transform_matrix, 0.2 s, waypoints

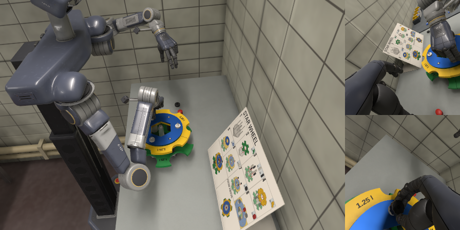R 283 28 167, -1 0 -100, 7 100 0, 15, tips 10 30 123, 26 62 126, 10 59 124, -11 43 56, -22 42 51. L 373 225 313, 10 -18 -98, -46 86 -21, 96, tips 16 12 123, 23 -105 124, 6 -105 125, -10 -40 66, -22 -39 60. Base. Camera 396 -831 974, -2 72 -69, 100 -4 -7
right matrix: -0.998 0.067 -0.007 0.283 0.067 0.998 0.002 0.028 0.007 0.002 -1.000 0.167; gripper: 0.015; thumb: 0.010 0.030 0.123; index: 0.026 0.062 0.126; middle: 0.010 0.059 0.124; ring: -0.011 0.043 0.056; little: -0.022 0.042 0.051
left matrix: -0.883 -0.458 0.101 0.373 -0.469 0.864 -0.185 0.225 -0.003 -0.210 -0.978 0.313; gripper: 0.096; thumb: 0.016 0.012 0.123; index: 0.023 -0.105 0.124; middle: 0.006 -0.105 0.125; ring: -0.010 -0.040 0.066; little: -0.022 -0.039 0.060
base: 0.000 0.000 0.000

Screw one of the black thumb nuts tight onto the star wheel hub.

right matrix: -0.998 0.058 -0.012 0.277 0.058 0.998 -0.001 0.028 0.012 -0.001 -1.000 0.168; gripper: 0.000; thumb: 0.025 0.060 0.111; index: 0.020 0.041 0.117; middle: 0.006 0.046 0.117; ring: -0.010 0.042 0.056
left matrix: -0.883 -0.458 0.102 0.373 -0.469 0.864 -0.183 0.225 -0.004 -0.210 -0.978 0.311; thumb: 0.015 0.008 0.124; index: 0.023 -0.099 0.125; middle: 0.007 -0.100 0.125; little: -0.021 -0.039 0.060
